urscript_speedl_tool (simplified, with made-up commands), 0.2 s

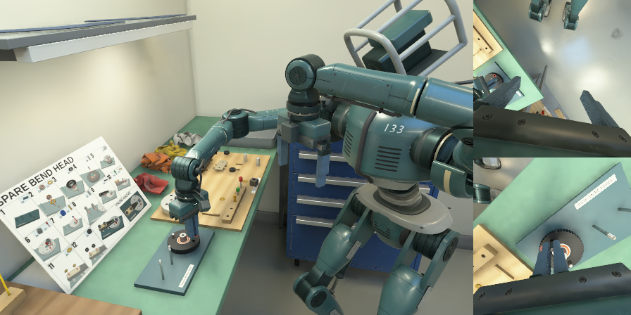R -151 600 767, 0 100 -1, -63 -1 -77, 6. L 126 335 632, 0 100 0, 53 0 -85, 110. Base. Camera 662, -2 43 90, 100 4 0

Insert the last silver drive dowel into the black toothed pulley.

right: speedl(in_tool([0.000, 0.000, 0.020, 0.00, 0.00, 0.00]), a=5)
right: rq_move(254)
left: speedl(in_tool([0.000, 0.000, 0.000, 0.00, 0.00, 0.00]), a=5)
left: rq_move(0)
set_base([0.000, 0.000, 0.00])
